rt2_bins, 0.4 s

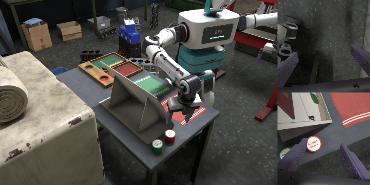R 489 -432 117, -26 6 -96, 17 99 1, 79. L 361 242 148, 0 0 -100, 89 45 0, 128. Base. Camera 1087 -863 816, -74 30 -60, 37 93 0

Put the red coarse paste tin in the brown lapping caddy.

0 131 112 97 129 137 129 97 128 128 128 128 128 128 0 128 128 128
